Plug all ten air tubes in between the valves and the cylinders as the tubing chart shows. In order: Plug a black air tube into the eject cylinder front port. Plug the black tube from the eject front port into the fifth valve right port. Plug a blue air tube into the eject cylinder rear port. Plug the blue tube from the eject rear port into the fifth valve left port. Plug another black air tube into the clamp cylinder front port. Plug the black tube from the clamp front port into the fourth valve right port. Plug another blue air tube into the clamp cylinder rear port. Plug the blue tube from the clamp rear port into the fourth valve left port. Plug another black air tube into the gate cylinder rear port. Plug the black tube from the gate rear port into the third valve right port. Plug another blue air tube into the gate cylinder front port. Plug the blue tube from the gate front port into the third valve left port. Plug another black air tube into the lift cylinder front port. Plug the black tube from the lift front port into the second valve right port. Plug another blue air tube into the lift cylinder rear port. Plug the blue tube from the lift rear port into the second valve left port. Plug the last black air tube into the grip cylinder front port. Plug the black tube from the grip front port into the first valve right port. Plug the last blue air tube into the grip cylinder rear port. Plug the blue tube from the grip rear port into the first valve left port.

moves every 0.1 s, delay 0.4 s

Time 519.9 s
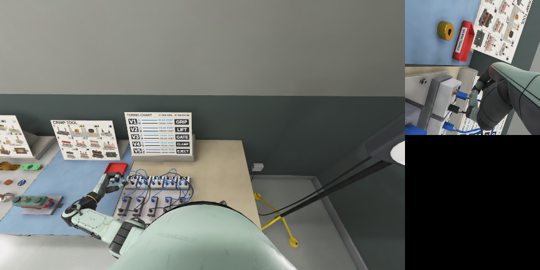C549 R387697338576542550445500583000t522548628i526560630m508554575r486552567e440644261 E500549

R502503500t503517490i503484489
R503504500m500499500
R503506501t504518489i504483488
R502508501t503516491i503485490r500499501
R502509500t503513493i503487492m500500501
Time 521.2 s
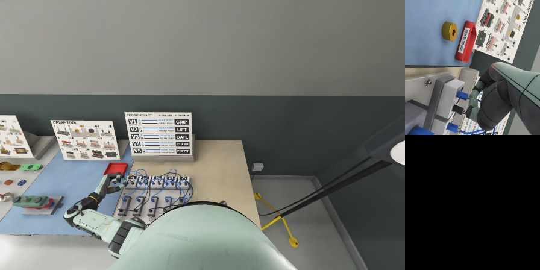C548 R387699338575542551445499583000t521548628i525560630m508553579r487550571e440644262 E500549

Rr500499503
Ri500494497m500499502
R503504500t502506497i501493496
R503502501t503507497
R502501501i501492496
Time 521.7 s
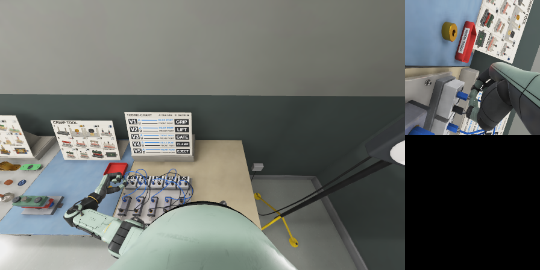C548 R387700338575542551445499583000t521548628i527561630m508553581r487550572e439643262 E500549

R502499500t503508496i502491495
Rt503509496
Rt502507497i501493496
Rt502504499i501495498
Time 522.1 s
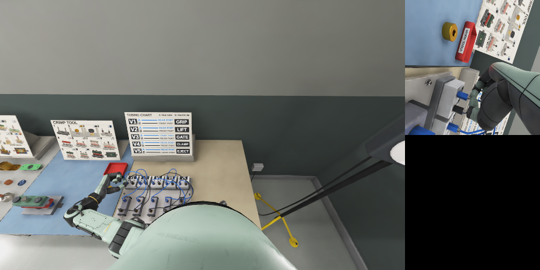C549 R387699338575542550445500583000t521548628i526561630m508552583r487549574e440644261 E500549

Rt502505498i501495497m500500501
Rr500500501
Rt502499499i500501498m500500502r500500502
Rt501490501i498514500m499500503r500499504
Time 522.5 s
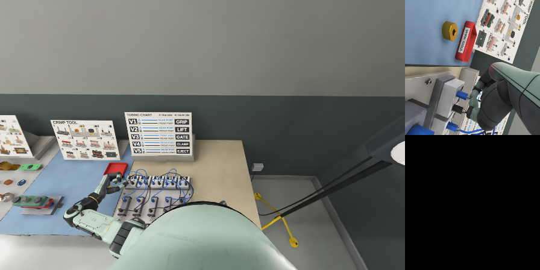C549 R387699338576542550445500583000t521548628i525561630m508552583r487549574e441644261 E500549

Rt502483502i498520500m499499504r500499505
Rt501482501i497521501m500500503
Rm500500503
Rt500496499i499505500m500501502
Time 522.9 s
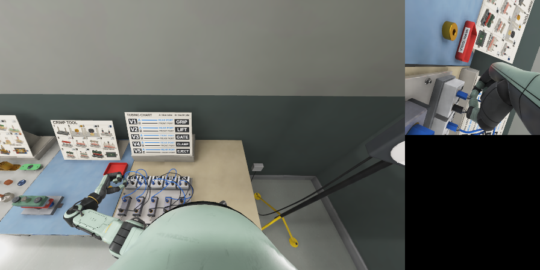C549 R387699338576541550445500583000t521547628i525562630m508552584r487549575e440644261 E500549

hold
Ri500499500
hold
hold
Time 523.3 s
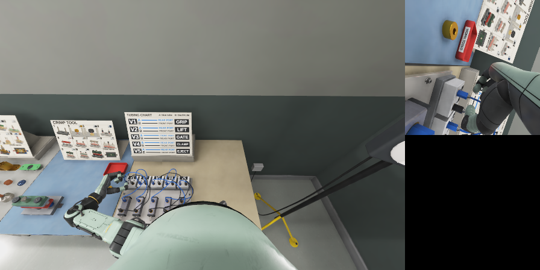C549 R388699338576541550445500583021t522528629i522585631m508552589r487548579e441644261 E500549

R498499499
R496497497
R492493495
R489488493
R488480492501500502500
R488473492501500503500
R490469492500500505500
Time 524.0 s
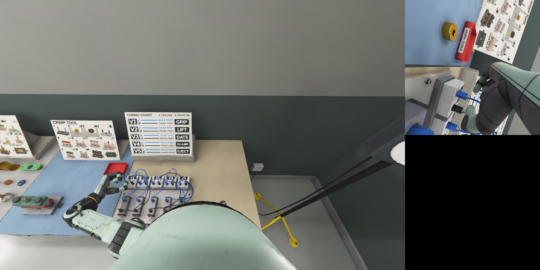C549 R387699337576541550445500583021t522529629i522584631m508552589r487548580e440644261 E500549

R493466491500500508500
R493469485499499509500
R490474477498498508500
R484478468498495506500
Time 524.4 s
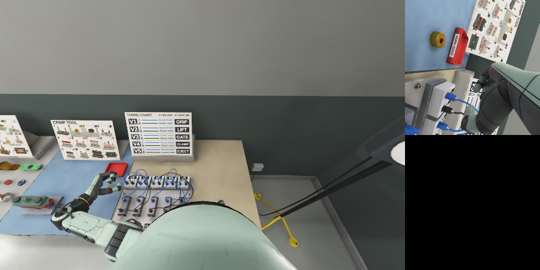C549 R381690334575543551444498583021t522529629i522584631m508552589r487548580e438643259 E500549

R480482461497493504500
R479485457496493503500
R479485456495492502500
R479484456495492501500
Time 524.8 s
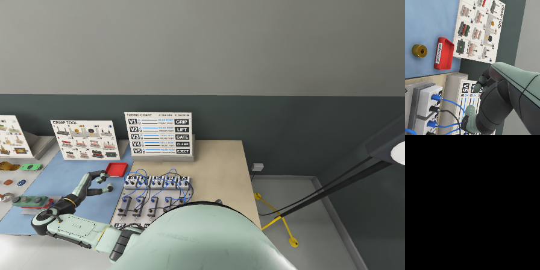C549 R377677327567553552443492582021t522529629i522584631m508552589r487548580e442646255 E500549

R480484457495492500500
R481486461495493499500
R483488467496494499500
R489492477497496499500
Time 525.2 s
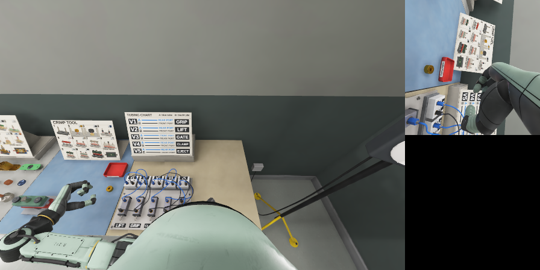C549 R367670309557560556434493575021t522529629i522584631m508552589r487548580e441646248 E500549

R494495486498498499500
R497497494499499500500
hold
hold
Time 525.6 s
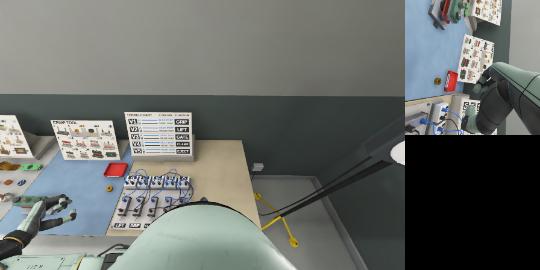C549 R358664292551563558426498567021t522529629i522584631m508552589r487548580e437644242 E500549

hold
hold
hold
hold
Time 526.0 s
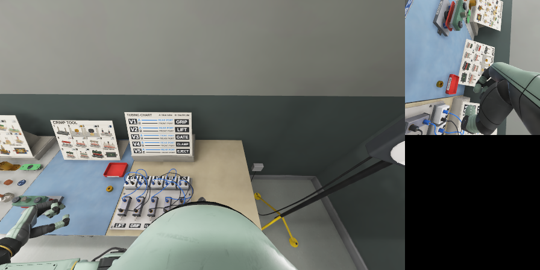C549 R357662288550564558425500566021t522529629i522584631m508552589r487548580e436643240 E500549

R500500500
hold
hold
hold
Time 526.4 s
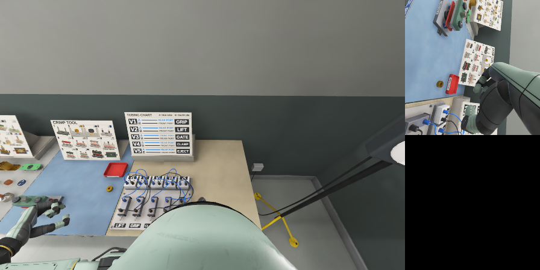C549 R357663288550564558425500566021t522529629i522584631m508552589r487548580e436643240 E500549

hold
hold
hold
hold
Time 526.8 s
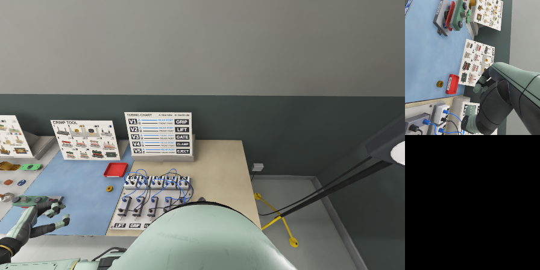C549 R357663288550564558425500566021t522529629i522584631m508552589r487548580e436643240 E500549

done
